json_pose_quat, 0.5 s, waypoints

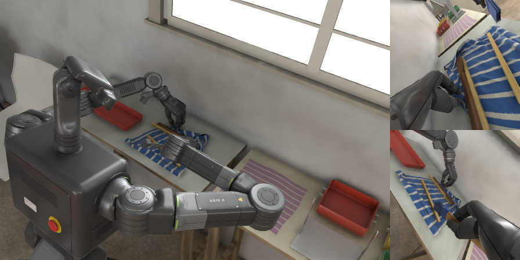R 420 -101 873, 18 3 -98, 91 37 17, 0, tips 30 49 120, 24 59 127, 7 44 122, -10 43 56, -22 42 51. L 628 86 798, 8 -4 -100, -16 99 -5, 0, tips 15 -36 125, 24 -50 125, 6 -50 126, -10 -41 66, -21 -40 59. Base. Camera -319 -608 1757, 65 41 -64, 58 -81 7
{"right": {"position": [0.420, -0.101, 0.873], "rotation": [0.066, 0.556, 0.827, 0.060], "gripper": 0.000, "thumb": [0.030, 0.049, 0.120], "index": [0.024, 0.059, 0.127], "middle": [0.007, 0.044, 0.122], "ring": [-0.010, 0.043, 0.056], "little": [-0.022, 0.042, 0.051]}, "left": {"position": [0.628, 0.086, 0.798], "rotation": [0.040, -0.079, 0.996, -0.021], "gripper": 0.000, "thumb": [0.015, -0.036, 0.125], "index": [0.024, -0.050, 0.125], "middle": [0.006, -0.050, 0.126], "ring": [-0.010, -0.041, 0.066], "little": [-0.021, -0.040, 0.059]}, "base": [0.000, 0.000, 0.000]}

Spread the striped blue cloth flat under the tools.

{"right": {"position": [0.420, -0.101, 0.874], "thumb": [0.022, 0.077, 0.104], "index": [0.018, 0.031, 0.114], "middle": [0.005, 0.039, 0.118], "ring": [-0.010, 0.043, 0.057], "little": [-0.021, 0.041, 0.051]}, "left": {"position": [0.636, 0.094, 0.808], "rotation": [0.041, -0.079, 0.996, -0.021], "thumb": [0.016, -0.053, 0.121], "index": [0.022, -0.042, 0.123], "middle": [0.006, -0.042, 0.123], "ring": [-0.010, -0.041, 0.065]}}
